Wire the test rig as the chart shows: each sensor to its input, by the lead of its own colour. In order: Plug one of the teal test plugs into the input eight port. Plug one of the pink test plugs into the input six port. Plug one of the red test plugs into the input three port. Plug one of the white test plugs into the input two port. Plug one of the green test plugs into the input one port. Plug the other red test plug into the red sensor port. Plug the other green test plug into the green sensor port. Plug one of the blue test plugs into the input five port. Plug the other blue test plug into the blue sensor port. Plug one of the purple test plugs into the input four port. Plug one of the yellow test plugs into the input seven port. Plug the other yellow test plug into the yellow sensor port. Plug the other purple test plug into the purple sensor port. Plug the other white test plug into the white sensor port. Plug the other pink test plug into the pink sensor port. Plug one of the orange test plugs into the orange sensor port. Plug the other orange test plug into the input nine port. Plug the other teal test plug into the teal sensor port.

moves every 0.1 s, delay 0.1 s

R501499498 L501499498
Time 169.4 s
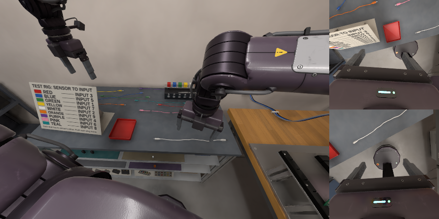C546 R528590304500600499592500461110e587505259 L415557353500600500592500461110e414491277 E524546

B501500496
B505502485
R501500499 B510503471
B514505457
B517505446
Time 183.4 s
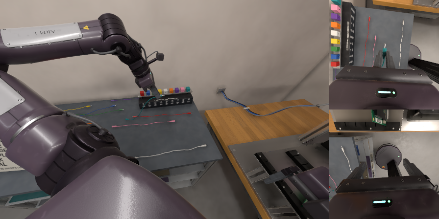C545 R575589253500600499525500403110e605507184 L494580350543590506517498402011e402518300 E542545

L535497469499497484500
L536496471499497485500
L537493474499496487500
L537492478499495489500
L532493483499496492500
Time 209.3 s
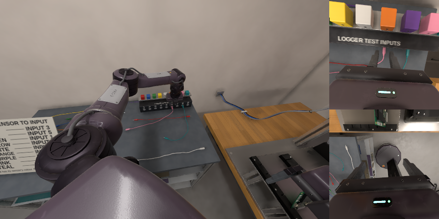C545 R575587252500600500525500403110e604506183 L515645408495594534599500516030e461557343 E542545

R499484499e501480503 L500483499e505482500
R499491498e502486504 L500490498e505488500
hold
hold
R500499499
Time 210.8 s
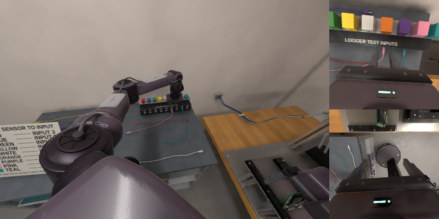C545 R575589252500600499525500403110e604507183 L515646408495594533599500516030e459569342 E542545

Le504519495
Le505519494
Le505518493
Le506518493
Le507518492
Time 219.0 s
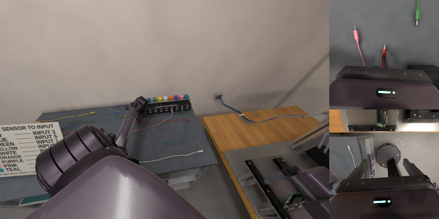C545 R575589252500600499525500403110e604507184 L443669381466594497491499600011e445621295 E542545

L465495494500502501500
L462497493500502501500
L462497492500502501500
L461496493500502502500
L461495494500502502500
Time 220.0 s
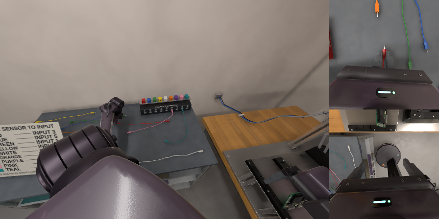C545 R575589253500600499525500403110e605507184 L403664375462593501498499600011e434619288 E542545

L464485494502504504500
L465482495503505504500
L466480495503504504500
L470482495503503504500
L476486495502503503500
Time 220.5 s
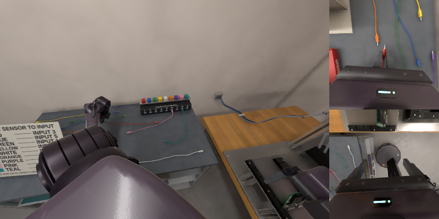C545 R575589253500600499525500403110e605507184 L382655372456589508507494600011e425616283 E542545

L484490496501502502500
L490493498501501501500
hold
hold
L500499498
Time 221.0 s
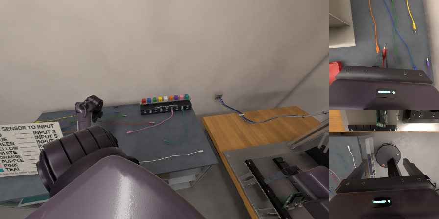C545 R576589253500600499525500403110e605507184 L375651371454588511510493599011e423615282 E542545

hold
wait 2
L500495499501501501500
L499490499502501501500
L498481499503501502500
L497473499504502503500
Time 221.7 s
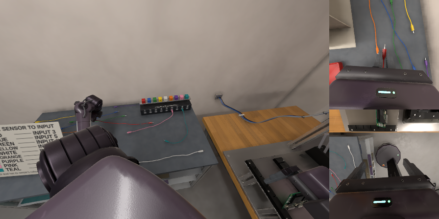C545 R576589253500600499525500403110e605507184 L375649371453587513511491599011e423616282 E542545

L496464499506503504500
L495458499507503505500
L495456499507503506500
L495456500508503505500e502500507
L495455500508503505500
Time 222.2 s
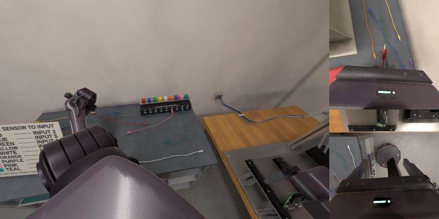C545 R576589253500600499525500403110e605507184 L373628371447581526518481596011e425617281 E542545

L495454500507502505500
L495454500507502505500
L494454500508502504500
L495454499508502504500
L495453499508502504500
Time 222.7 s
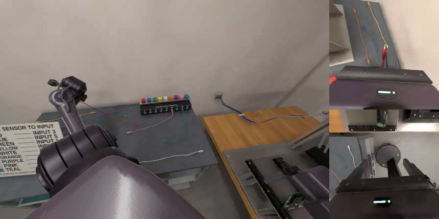C545 R576589253500600499525500403110e605507184 L370603372442571540524468592011e428617288 E542545

L495453500508502504500e503492524
L496455501508502504500e503491525
L505463500507504503500e511494525
L517473499504506502500
L530491498500508501500
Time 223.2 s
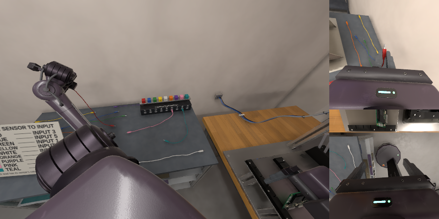C545 R576589253500600499525500403110e605507184 L370580373441561552532458585011e433613302 E542545

L538510497497510500500
L541518497496510499500
L541519497495509499500
L541519498495510499500
L540518499495510499500e534505495
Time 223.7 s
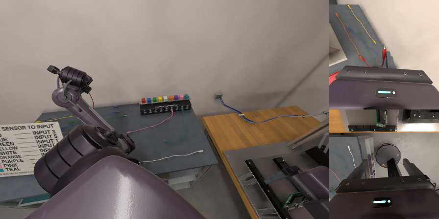C545 R575589253500600499525500403110e604507184 L393588372452565559548464580011e456618305 E542545

L541517499495509499500e531504494
L541516499495509499500e527505489
L542517499495510499500e525505486
L542517498495510500500e522505484
L541518497495509500500
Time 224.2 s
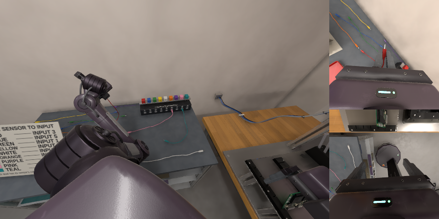C545 R575589253500600499525500403110e604507184 L414597373462571560561470574011e468620300 E542545

L539520498494509500500
L538522499494510500500
L537523500494511499500
L536524502494511499500
L535527503494510500500
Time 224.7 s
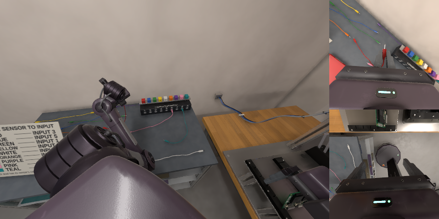C545 R575589253500600499525500403110e604507184 L435609373473577558574478564011e476623290 E542545

L533529503494510500500e497504486
L531530503494511500500e493504486
L531531504493511500500e485505486
L530531504493511500500
L530531506494511500500
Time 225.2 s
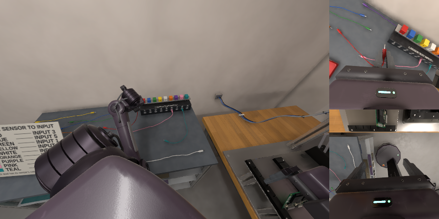C545 R575589253500600500525500403110e604507184 L453625375483584552585486550011e472626281 E542545

L529532507494511500500
L529532506493511501500
L529531505493511501500
L529530505493510501500
L529529506494510501500
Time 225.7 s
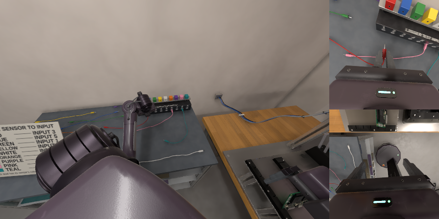C545 R575589253500600500525500403110e604507184 L470644379491590543594493533011e462626281 E542545

L527530507494510502500
L524530510495510502500
L517526520496507501500
L508521529498504500500e478482538
L501515531499502500500
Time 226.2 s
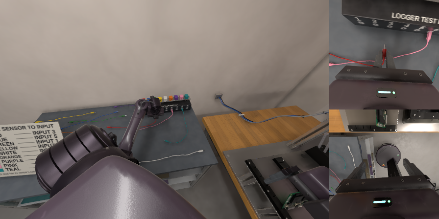C545 R575589253500600500525500403110e604507184 L482660387494594535598500518011e451623293 E542545

L497509527
L499504518501500499500
L500501511
hold
hold
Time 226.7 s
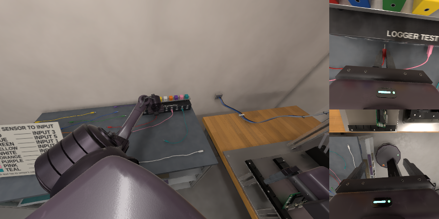C545 R575589252500600499525500403110e604507184 L482665398494594534598500517011e445616305 E542545

hold
hold
L501500500
L501500501
L500499501
L500499501
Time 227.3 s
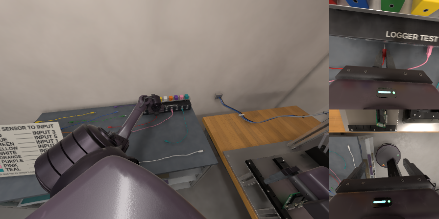C545 R575589252500600499525500403110e604507184 L482665399495594534598499517011e445616305 E542545

L500499502
L499499502
L499499502
L500499502
hold
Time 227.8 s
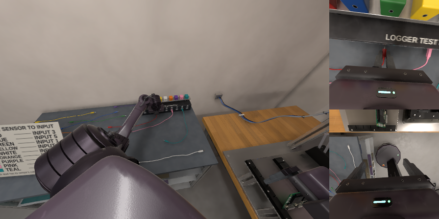C545 R575589252500600499525500403110e604507184 L482665400495594534598499517011e445615307 E542545

hold
L500499502
L500499505
L499499506
L499499506
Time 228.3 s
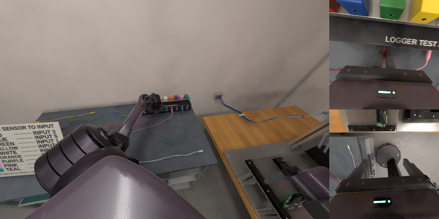C545 R575589253500600500525500403110e604507184 L482665402494594534598500518011e446614309 E542545

L499499507
L499499508
L499499508
L499499506
L499499506
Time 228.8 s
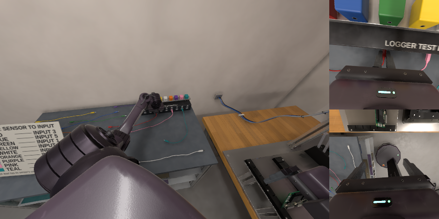C545 R575589253500600500525500403110e604507185 L482665404494594533599500517011e446613311 E542545

hold
hold
hold
L500499504
L500499501
L500498499
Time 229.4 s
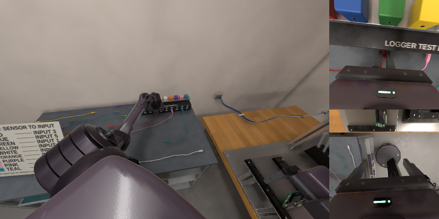C545 R575589253499600500525500403110e604507185 L482665404494594533599500517011e447613311 E542545

L501498498
L501498497
L501499496
hold
hold
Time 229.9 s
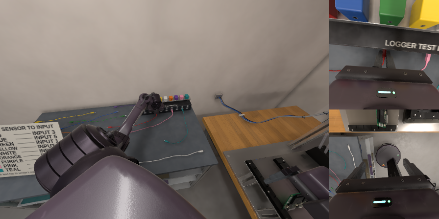C545 R575589252500600499525499403110e604507183 L482665403494594535598499518011e446614308 E542545

L501499496500501500519
hold
hold
hold
hold
hold
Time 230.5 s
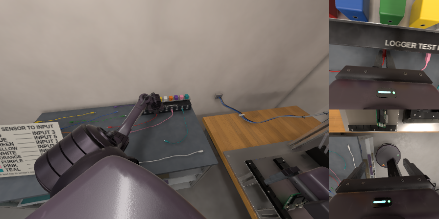C545 R575589252500600499525500403110e604507183 L482665403495593535598499517011e445614308 E542545

hold
hold
L500498499
hold
hold
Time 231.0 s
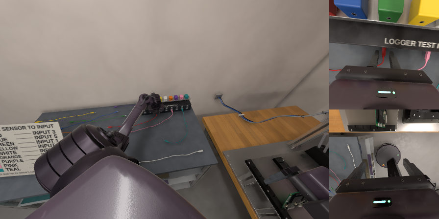C545 R575589252500600500525500403110e604507184 L482665403495594535599499517030e445614308 E542545

hold
hold
hold
Le504502499
Le510507492
Le513510488
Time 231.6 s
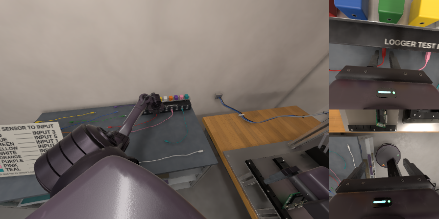C545 R575589252500600499525500403110e604507184 L482665403495594535599499517030e446615308 E542545

Le513509488
Le512508489
Le511506490
Le510505492
Le510504493
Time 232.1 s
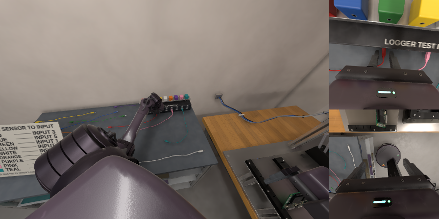C545 R575589252500600499525500403110e604507184 L482665403495594534599499517030e453620301 E542545

Le510504495
Le510502496
Le511501498
Le511501499
Le512501501
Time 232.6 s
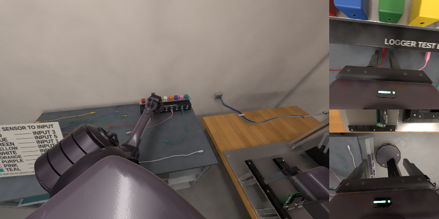C545 R575589252500600500525500403110e604507184 L482665403495594535599499517030e459622297 E542545

Le513499502
Le513498503
Le515498504
Le517497505
Le518496506
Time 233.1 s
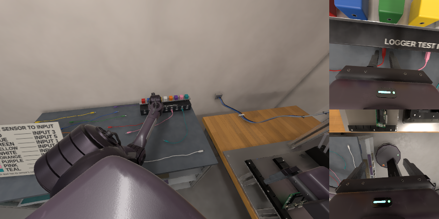C545 R575589252500600499525500403110e604507184 L482665403495594535599499517030e466622297 E542545

L500497499e514495506
L500493498e505497506
L499485498
L499474498
L503468494500502500500
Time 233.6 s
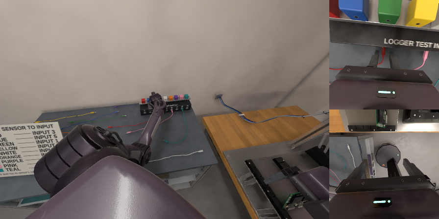C545 R575589252500600499525500403110e604507184 L482662402495594535599499517030e470621299 E542545

L510467486500506500500
L518473478499510500500
L526486473499514500500
L530496470500516500500
L530499469500517500500
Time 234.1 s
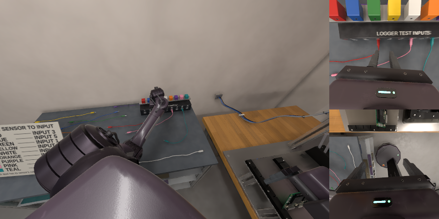C545 R575589252500600499525500403110e604507184 L490648394500594535600499502030e461621298 E542545

L529499470500517500500
L529499471500517500500
L529498471500517500500
L529498470500516500500
L529499470499517500500
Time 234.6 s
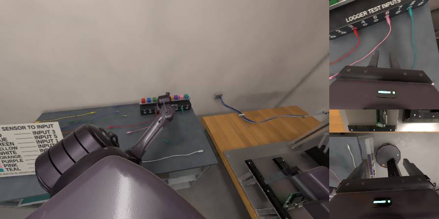C545 R575589252500600499525500403110e604507184 L506647378511594534596500470030e461625289 E542545

L528498471499517500500
L528498472500516500500
L527499473500517500500
L526499473500517500500
L526500472500516500500
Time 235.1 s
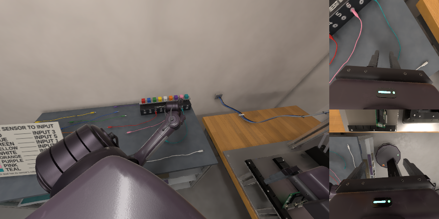C545 R575589253500600499525500403110e604507184 L522647363520594528581500442030e462626282 E542545

L526501472500516499500
L526501473500517499500
L526502473500517500500
L526503473500517500500
L524503474500517500500
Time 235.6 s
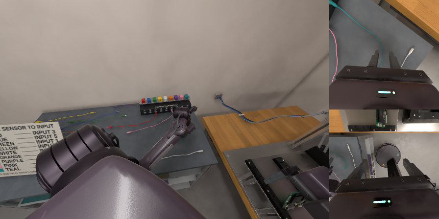C545 R575589253500600500525500403110e604507184 L537648348528594521559500419030e466627275 E542545

L524503474500516500500
L524504474500516500500
L524505474500516500500
L522508475499515500500
L517515478499511499500
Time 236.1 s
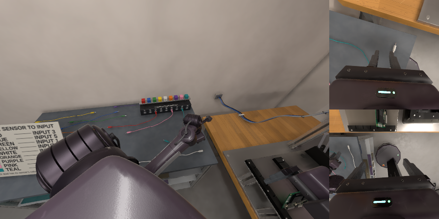C545 R575589253500600500525500403110e604507184 L553651332533594510528501404030e473627269 E542545

L511518483500507499500
L504514489e503499494
L499508495e503499499
L498504498e502499499
hold
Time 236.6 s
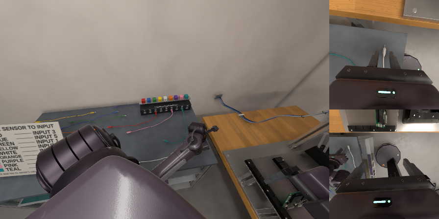C545 R575589253500600500525500403110e604507184 L557658326534594507519500402030e474626265 E542545

hold
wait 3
L498499501
hold
hold
hold
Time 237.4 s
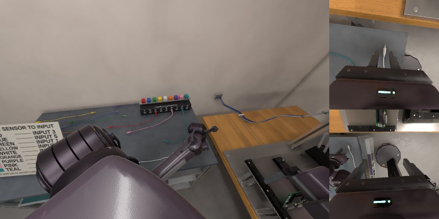C545 R575589253499600500525500403110e604507184 L557658326534594507519500402030e474626264 E542545

L499500500
L499501500
hold
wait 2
R498502500 L498502499
R498508500e500509501 L498508499e501509501
